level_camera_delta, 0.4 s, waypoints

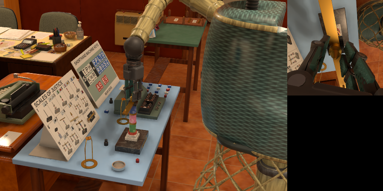R -29 740 1583, 0 100 0, 75 0 -67, 33. Base. Camera 997, 1 42 91, 100 -3 0

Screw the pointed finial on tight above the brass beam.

R500500500500500500478 B500500500
